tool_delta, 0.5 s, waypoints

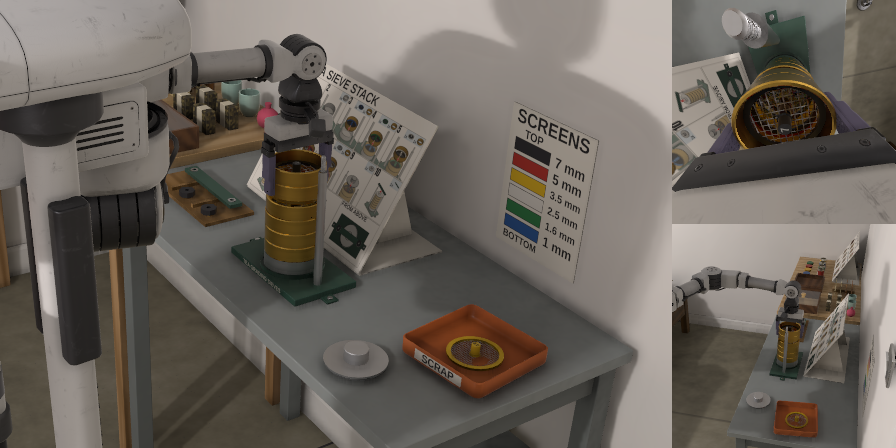R -29 780 1668, 0 100 0, -82 0 -58, 100. Base. Camera 959, 2 46 89, 100 -5 0

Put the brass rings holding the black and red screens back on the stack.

R500500511500500500489 B500500500
